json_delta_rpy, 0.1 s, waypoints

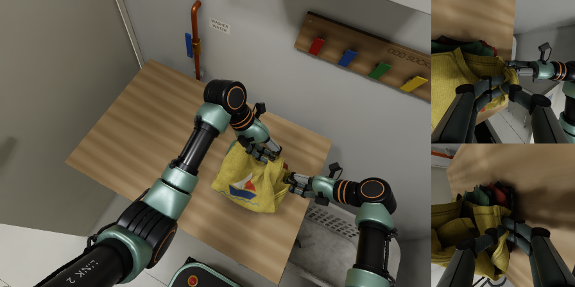R 566 -10 860, 0 72 -70, 0 -70 -72, 0, tips 0 -4 142, 12 7 144, -12 7 145. L 567 77 963, 1 -62 -79, -1 -79 62, 0, tips 0 5 142, 12 -7 144, -12 -7 145. Base. Camera 275 97 1608, 36 18 -91, 48 -88 2

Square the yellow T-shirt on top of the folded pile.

{"right": {"position": {"x": -0.4, "y": 1.9, "z": 12.0}, "rotation": {"roll": -0.7, "pitch": 0.1, "yaw": 0.0}, "thumb": {"thumb_x": 0.0, "thumb_y": 20.7, "thumb_z": -13.0}, "index": {"index_x": 0.0, "index_y": -17.6, "index_z": -9.0}, "middle": {"middle_x": 0.0, "middle_y": -18.1, "middle_z": -9.1}}, "left": {"position": {"x": -0.5, "y": 4.8, "z": 1.0}, "rotation": {"roll": -0.8, "pitch": 0.0, "yaw": 0.0}, "thumb": {"thumb_x": 0.0, "thumb_y": -21.7, "thumb_z": -13.3}, "index": {"index_x": 0.0, "index_y": 17.4, "index_z": -8.9}, "middle": {"middle_x": 0.0, "middle_y": 17.9, "middle_z": -9.2}}, "base": {"forward": 0.0, "left": 0.4, "turn_left": 0.0}}
